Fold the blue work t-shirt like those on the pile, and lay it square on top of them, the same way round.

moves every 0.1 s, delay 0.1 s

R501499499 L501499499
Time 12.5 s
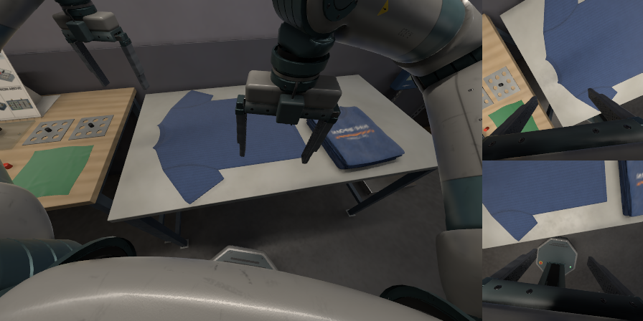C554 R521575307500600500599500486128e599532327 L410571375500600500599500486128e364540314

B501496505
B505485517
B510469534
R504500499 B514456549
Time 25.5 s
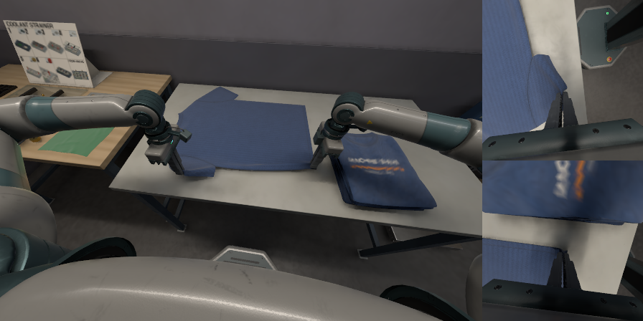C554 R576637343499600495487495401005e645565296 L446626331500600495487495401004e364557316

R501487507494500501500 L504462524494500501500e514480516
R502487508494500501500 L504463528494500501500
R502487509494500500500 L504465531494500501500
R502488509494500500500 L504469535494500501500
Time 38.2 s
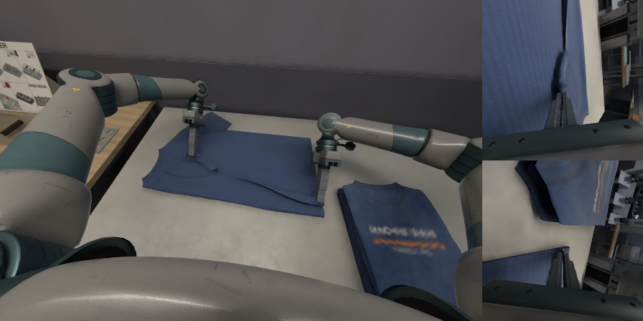C554 R571637304489562422491422439005e639574300 L451637355490567426491426434004e406559344

R499497497502500500500 L498489488502500500500
R499496495503500500500 L497483482503500500500
R499495494505500499500 L497480479503500499500
R499495493505500499500 L497477476504500499500
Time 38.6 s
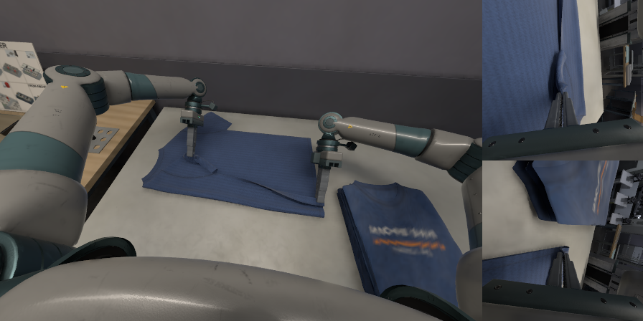C554 R571636303489565424491424436005e640573299 L450633350490569429491428431004e400555342

R499495494505500499500 L496474474504500499500
R499495493506500499500e502499498 L496472472504500499500e475479487
R498494492506500499500e507494495 L496471470504500499500e475478486
R499493491507500499500 L495469468505500499500
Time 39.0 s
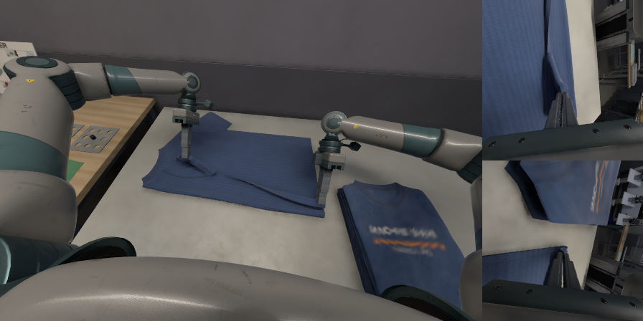C554 R571634301490570429490428431005e642571297 L449623341490573433490432427004e391548337

R499493490507500500500 L495467467505500499500
R499493490507500499500 L495466465505499499500
R499493489507500499500 L495467464505499499500
R499494490507500499500 L495473462505500499500
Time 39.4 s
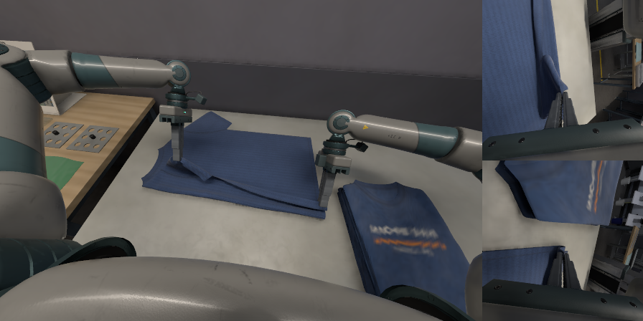C554 R570632298491576435489435425005e646567294 L447612330492578438490438422004e381540330

R499495489507500499500 L495479460505500499500e479486481
R499497489507500499500 L495485460505500499500
R499498489507500499500 L495487461505500499500
R499498489507500499500 L494488464504500499500
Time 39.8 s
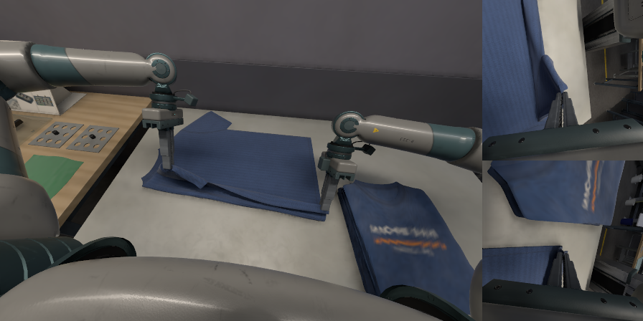C554 R570631295492581442488442420005e648565291 L446606317492583444489444418004e373536323

R499498490506500499500 L494489466504500499500
R499499491505500500500 L495490469504500499500
R499499491505500500500 L496492472504500500500
R499499492504500500500 L496493476503500500500
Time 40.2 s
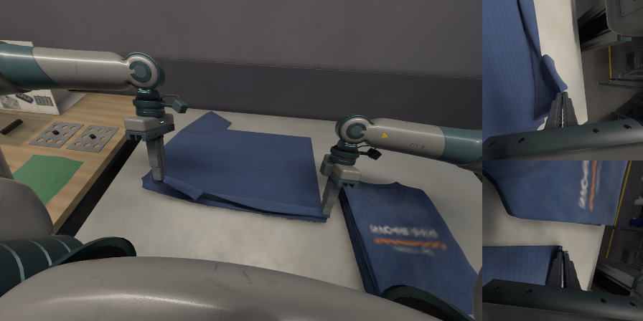C554 R570630292492585448488447416004e650564289 L444602306493586449488448415004e368534317

R499499493504500499500 L497494481502500500500e494494492
L498495488
R500499498
hold
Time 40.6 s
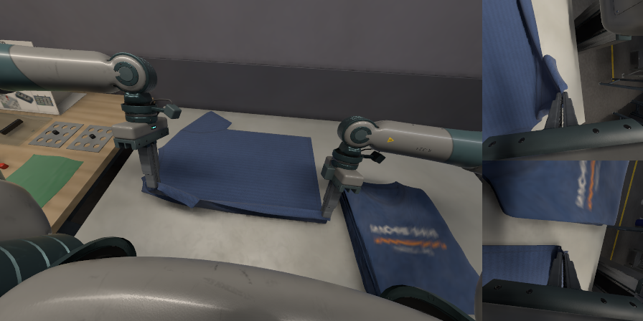C554 R570630291493587451488450414004e651564288 L443601301493587450488450414004e366533315

hold
hold
hold
hold
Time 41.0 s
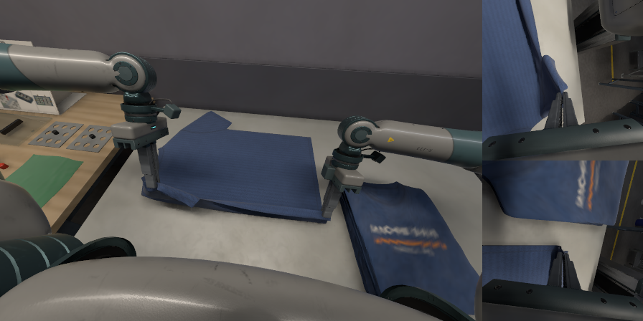C554 R570630290493587451488450414004e651564288 L443601301493586450488450414004e366533315

hold
hold
hold
hold
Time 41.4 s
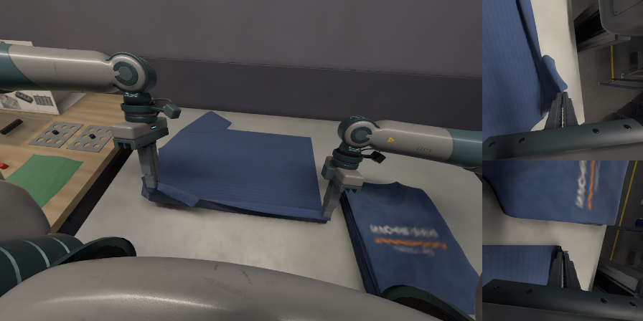C554 R570630290493587451488450414004e651564288 L443601301493586450488450414004e366533315

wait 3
L501501502
R501500501499500500500 L501503505
R501500502498500501500 L502505509499500500500
R501501504497500501500 L502506511498500500500
R500501504497500501500 L503508514498500500500
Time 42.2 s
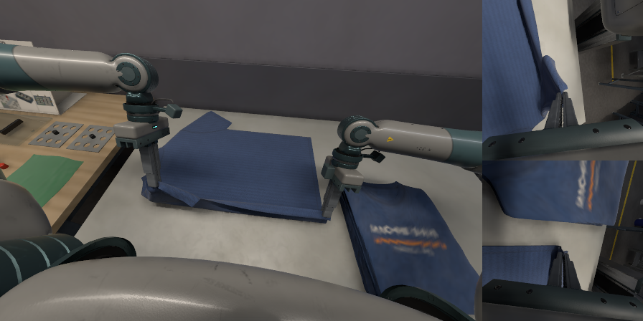C554 R570630291493586449488449415004e651564288 L443602303493586449488449415004e367534317

R500501504497500500500 L503509515498500500500
R500501504496500500500 L503510516498500500500
R500502504496500500500 L502511517498500501500
R501502505495500501500 L502512519498500501500
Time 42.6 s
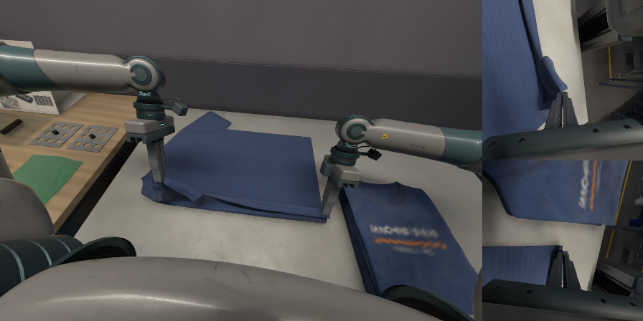C554 R570631293492583445488445418004e649565290 L444605309493584447488446417004e369536320

R501502505495500501500 L503513521497500501500
R501503505495500501500 L503515522496500501500
R501504505495500501500 L503517522496500501500
R501504506495500500500 L502520523496500500500e516510515
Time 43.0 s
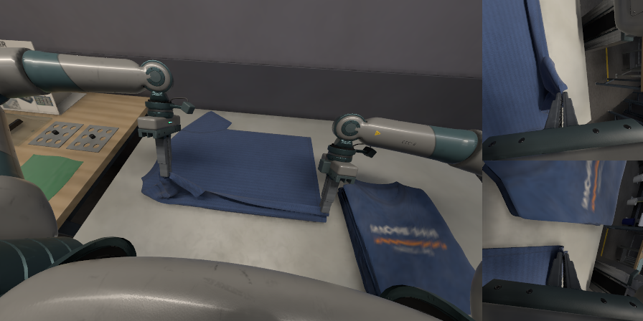C554 R570632295491580440489440421005e648567292 L445610316492582443489442419004e374539324

R501503506495500501500 L502521523496500500500
R501503506494500501500 L503521524496500501500
R501504506494500501500 L503521523496500501500
R501504506494500501500 L504521524496500501500
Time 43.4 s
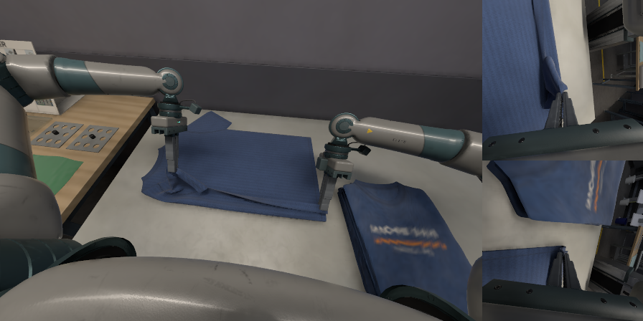C554 R570633297490575435489434425005e646569294 L446618325492578438489437423004e379543329

R501503505495500501500 L503521524495500501500
R501502505495500500500 L504520524495500501500
R501502505495500500500 L504518524495500501500
R501501505495500500500e491502509 L504516523496500501500e525512516
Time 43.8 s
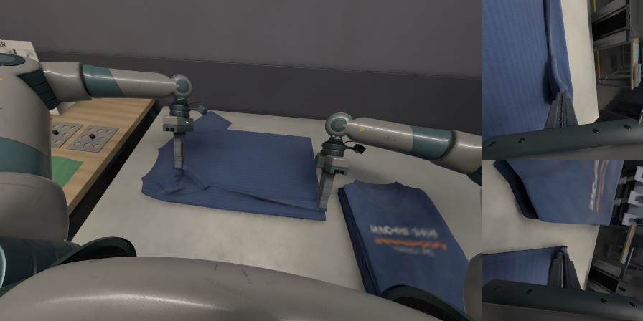C554 R571635299490571430490429430005e644571296 L447625333491573433490432427004e386549335

R501501505495500501500e492502508 L504514522496500501500e525511515
R501501505495500501500 L503513521496500501500e525511514
R501501504495500501500 L503513520496500500500e524514513
R501501504496500501500 L503511519496500500500e524513512
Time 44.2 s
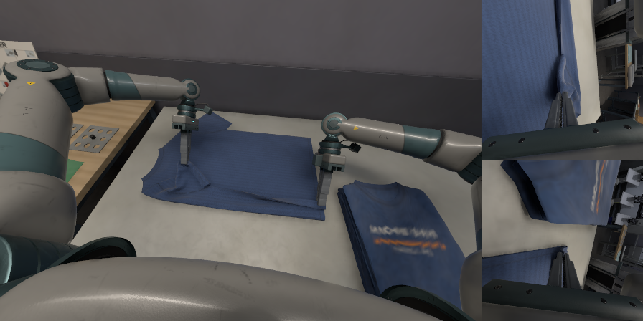C554 R571636301489566426490425435005e641572298 L448630341490569429491428431004e394553339

R500501504496500500500 L504510519497500500500
R500501504497499500500 L503509516497500501500
R500502503497499500500 L502510514498501501500
R500501502497500500500 L501508511498501501500
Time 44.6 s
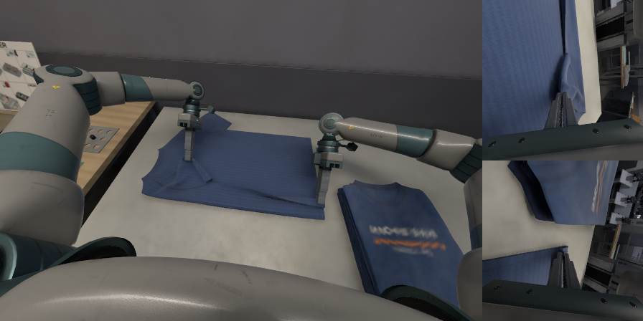C554 R571637303489563423491422438004e639573299 L450635348490566426491425435004e401558342

R500500502 L501505509498500500500
L501503505499500500500
L500501502
R500499499
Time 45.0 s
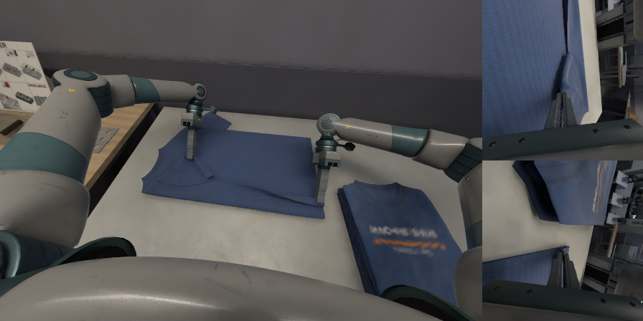C554 R571637304489561421491421440004e638574300 L450637351490564424491423436004e404560343

hold
hold
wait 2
R500498499500500501515 L500498499500500500514
R500497499500500501521 L500497499500500500522
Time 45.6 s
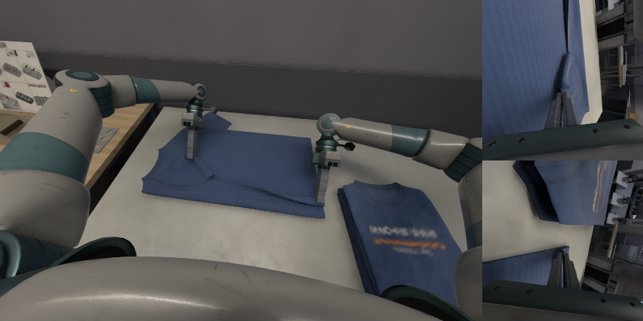C554 R571637304489561421491421440012e639574300 L450637351490565424491424436006e404559343

R500496500 L501496500
R500496501500500500509 L501495501500500500508
R501495503 L501495503
R501494506500500500506e495492508 L501494506500500500506
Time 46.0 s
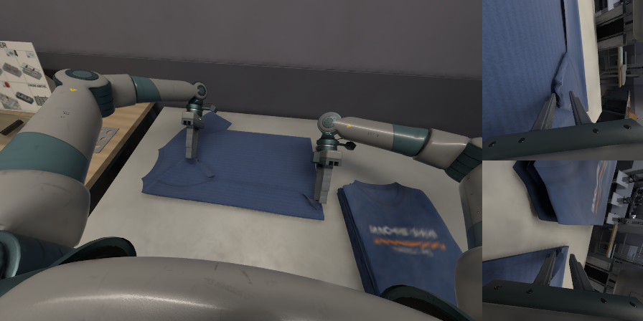C554 R571636304488561421491421440034e639573300 L450636352490564424491424436034e405559344

R502494510 L501494510
R502494514 L501494513
R502494519502500499500e491488512 L502494518502500500500
R503494522505500499500e492480512 L503494522505500500500
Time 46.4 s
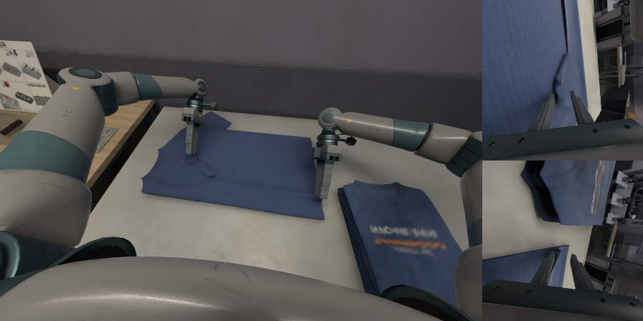C554 R572634309488561421491421440040e637570303 L451634356490565424491424436040e408559345

R504492525509500498500e494476511 L504492526508500499500
R504489527511499498500 L504489528510500499500e511488504
R504486529513500498500 L504486529512500498500e509484504
R504483530513500498500 L504484530513500498500
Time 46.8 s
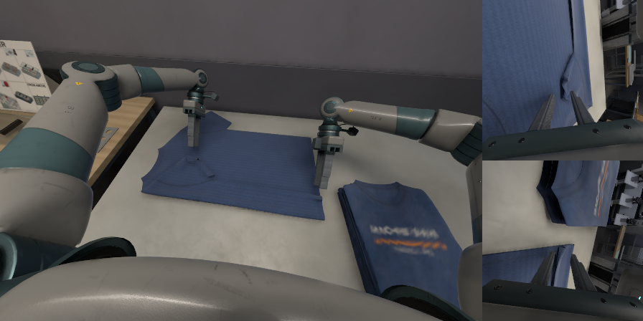C555 R573630318490570429490428431040e636562305 L452630366491572431490431428040e411554346

R504482529514500498500 L504482528513500498500
R503484525512500498500 L504484524512500498500
R502488517509500499500 L502488516508500499500
hold
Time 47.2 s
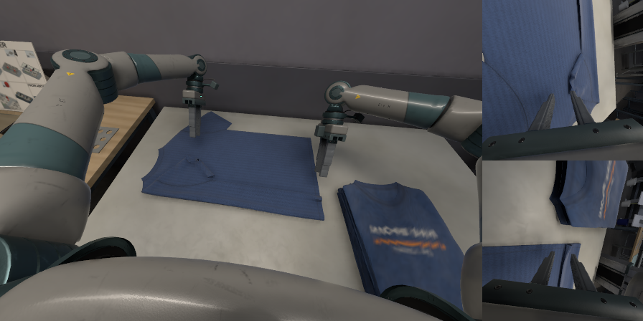C554 R575625327491579439488439422040e636556306 L453625375492581442489442420040e411549346

hold
hold
L500499499
R500499500 L500499500501500500500
R501498507502500500500 L502498508502500500500
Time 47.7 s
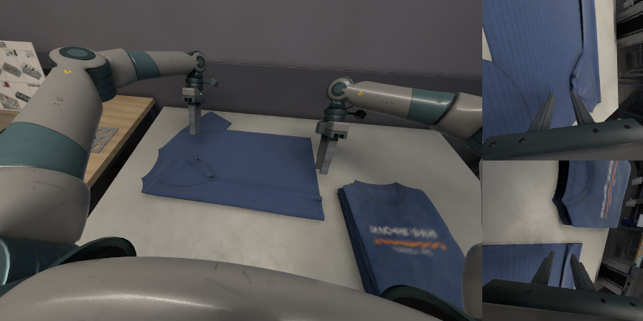C554 R575625328491580441488440421040e636556305 L453625375492582443489442419040e411549346

R502496517504500499500 L503497517504500499500
R503495526506500499500 L504496526506500499500
R504496531507500499500 L504496531507500499503
R504497535508500499500 L505496536508500499500e530499508
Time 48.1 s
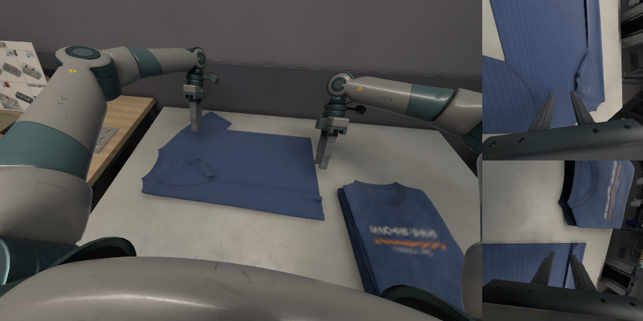C555 R576624336492583445488445418040e634554307 L454624383493585447488447416040e415549347

R504498538510500498500 L506497539509500499500e534498508
R504500541511500498500 L506498542510500499496
R505501542512500498500 L506499543511500499495
R505503542512500498500e486495512 L505502542512500499500
